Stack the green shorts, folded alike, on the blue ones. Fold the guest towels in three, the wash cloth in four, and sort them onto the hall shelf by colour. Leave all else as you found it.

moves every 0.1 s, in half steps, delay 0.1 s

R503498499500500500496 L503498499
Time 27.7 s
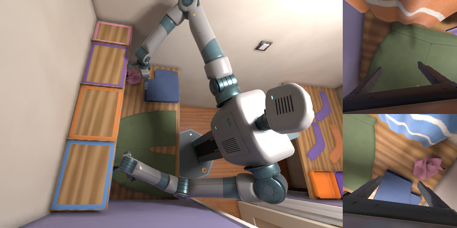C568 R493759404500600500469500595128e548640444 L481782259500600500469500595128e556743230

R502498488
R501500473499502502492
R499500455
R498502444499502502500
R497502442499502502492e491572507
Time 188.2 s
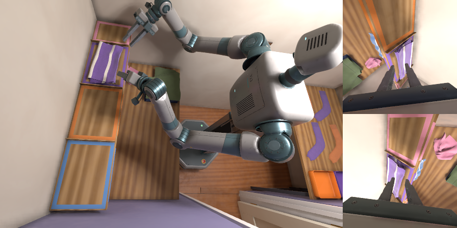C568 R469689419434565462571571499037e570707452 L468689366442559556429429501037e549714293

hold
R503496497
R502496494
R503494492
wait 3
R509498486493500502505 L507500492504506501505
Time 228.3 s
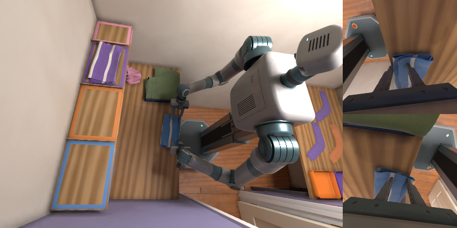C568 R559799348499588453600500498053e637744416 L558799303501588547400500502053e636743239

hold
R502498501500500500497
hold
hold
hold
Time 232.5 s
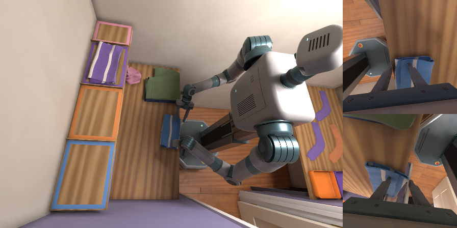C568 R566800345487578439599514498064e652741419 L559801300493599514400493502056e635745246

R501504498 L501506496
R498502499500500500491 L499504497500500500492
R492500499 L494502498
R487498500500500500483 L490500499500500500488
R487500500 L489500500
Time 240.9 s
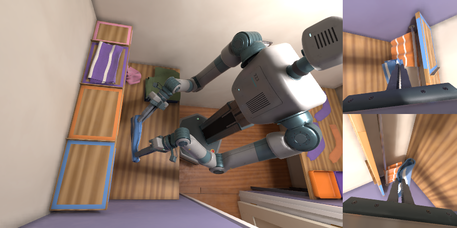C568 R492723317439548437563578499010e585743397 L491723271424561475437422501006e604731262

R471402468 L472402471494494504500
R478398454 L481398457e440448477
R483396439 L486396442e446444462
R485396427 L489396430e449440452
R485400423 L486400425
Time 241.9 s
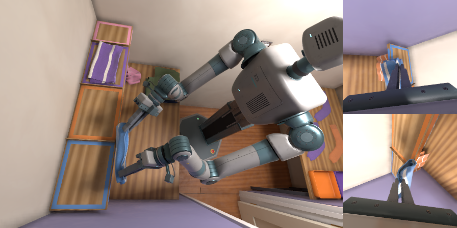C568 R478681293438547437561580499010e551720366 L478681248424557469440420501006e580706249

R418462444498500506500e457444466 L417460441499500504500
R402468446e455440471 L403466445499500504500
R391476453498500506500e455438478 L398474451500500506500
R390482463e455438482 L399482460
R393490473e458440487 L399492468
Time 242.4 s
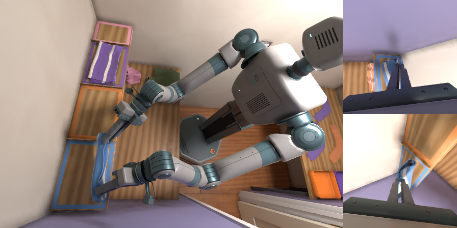C568 R459672278437546437559581500010e540707358 L459671233423555469441419501006e572692246

R397496480499502502500e459440490 L398500477498500499500
R398506487498502499500 L397510485
R399516492499502497500 L397514491499500497500
R411518498 L412518497
R430518501 L431514503
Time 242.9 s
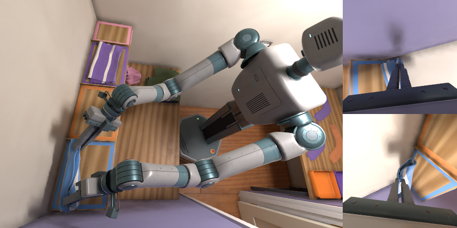C568 R437672272437546437559580499010e531693355 L437672227423556469441419501006e562674250

R456510504 L461510503
R482504504500500500500
L501498503
hold
L504500501500502500500
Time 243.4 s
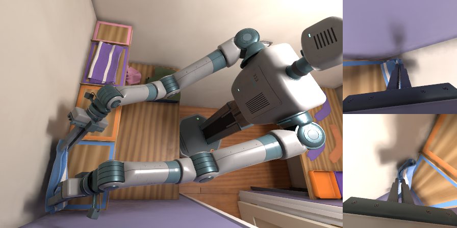C568 R424675271438547437560580499010e528687355 L424675227424556468440420501006e558663255

L504500501
hold
hold
hold
hold
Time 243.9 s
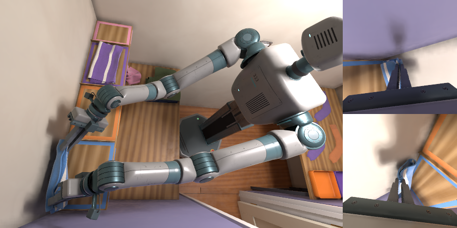C568 R424675272438547437561580499010e528687355 L424675227424557469440420501006e558663255

hold
hold
hold
R508504503499500497500 L508504503499500497500
R514510507498500495500 L514512503498500493500
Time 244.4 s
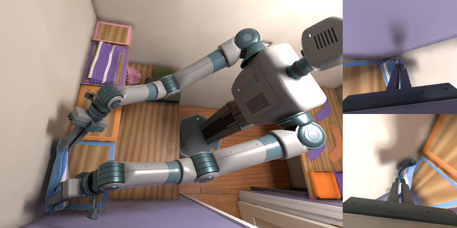C568 R424675272438547437561580499010e528687355 L424675227424557469440420501006e558663255

R523522508498500489500 L521524505498500487500
R529528508499502485500 L528532506500500483500
R534530506500502483500 L533534503500500481500
R537532504500502483500 L536536500500500481500
R539532503500502481500 L539532499502502482500
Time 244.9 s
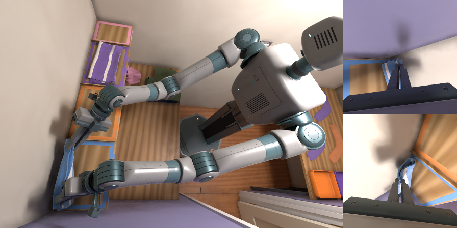C568 R429681273442551437567574498010e530690355 L428681228429564469433426502006e558663255

R540534501502502482500 L542532500502502482500
R539532499502502482500 L542530500502502482500
R539534499502500482500 L542534500502502482500
R536536500500500481500e503504499 L538536501503502480500
R534536499500500481500 L538536501503502480500
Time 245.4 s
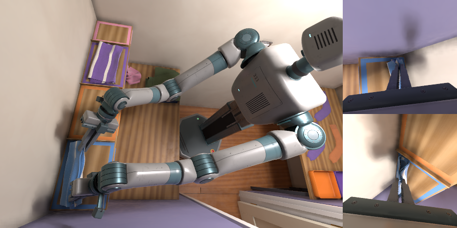C568 R437689273449559438577564498010e533694354 L436689228438573471423436502006e559667254

R532534501501502479500 L536534500500502481500
R534532499501502479500 L539534499500500481500
R536534500501500479500 L539534499501500479500
R538534501500500481500 L539532499503500480500
R532528501502500484500 L532526501502502484500
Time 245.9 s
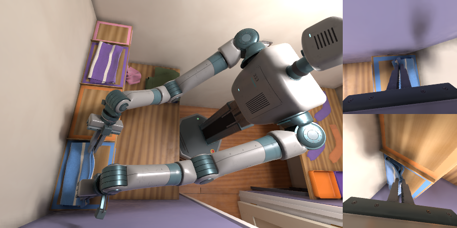C568 R444697272458567439585552498010e534696353 L444697227450582473414448502006e559667253

R525518502501500485500 L525520502502502488500
R515508501 L516510502501500492500
L510504501
hold
L506500502
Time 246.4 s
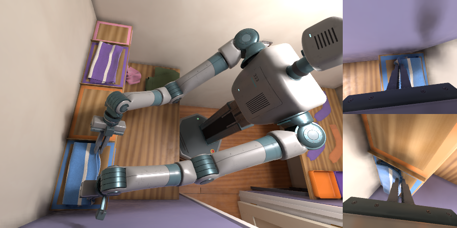C568 R448702272464570439590544498010e536697352 L448702227457587474410456502006e559667253

hold
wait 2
R506498502500500500506 L506498502501500498505
R510496501500500500514 L508498501501500498508
R512496502500500500504 L510494501
R512494502500500500497 L513494500500500500507
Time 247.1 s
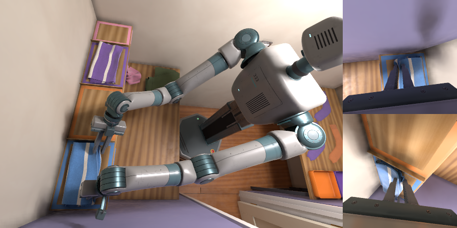C568 R449702272464570439590544498022e536698352 L448702228458587474410457502014e559667253

R512494502 L513494500
R511494500500500500509 L511494500500502500508
R511494500 L511496500
R512494502500500500507 L511496500500500500507
R512494502 L511496500
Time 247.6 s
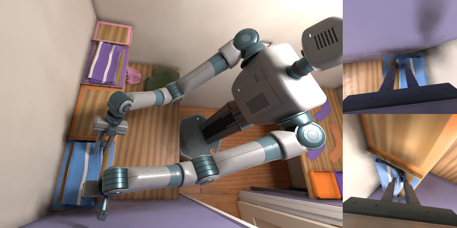C568 R451701272464570439590544498029e537699352 L450701227458587475410457502029e560668252

R513494500 L511496500
R516496502501500503500 L515494501501500503500e508508488
R521496501501500504500 L519494500500500506500
R527492501501500509500 L528492499499500508500
R532488499500500511505 L534490501500500511505
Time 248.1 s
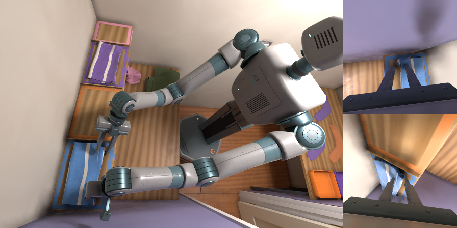C568 R453700272463570439589545498036e538701352 L452701227456586475411455502036e562672250

R534486499499500515500 L535486502500500513500
R534486501498498516500 L535484502499500515500
R531482502498498518497 L533482503498500516497
R528480506498498518500 L530480504500498519500
R529476508500498519508e514524515 L528476506500498519500
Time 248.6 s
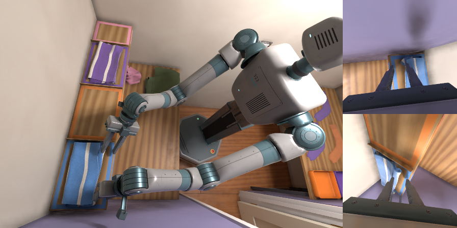C568 R460697272456565438584555498041e543708353 L459698227447581474416446502038e569685246

R528472512500498519500e510522519 L527472507499498521500
R527470514500498519500e510522519 L526468509497498520500
R526470516498498518500e511520517 L524468511498498518500
R523472512498498516500 L519470511498500516505
R518478510498500512504 L516474510500500513500
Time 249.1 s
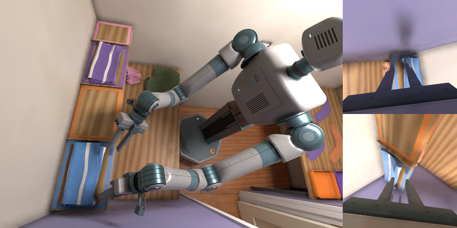C568 R466692274447557437574567499039e547713357 L465692228436572473425434502038e575696244

hold
R505494504499500504497 L505492504499500502497
hold
hold
hold
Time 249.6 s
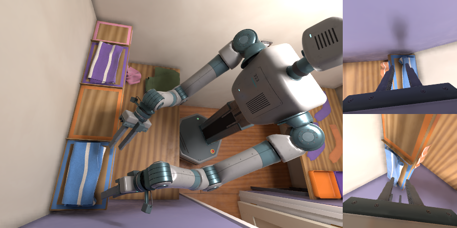C568 R468689276444554437570571498040e548715358 L467689229432568472429430502040e577698244

hold
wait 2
R501498503 L491498501501500498495
L478500503500500494487
L461500501500500487500
L451502502502500482491
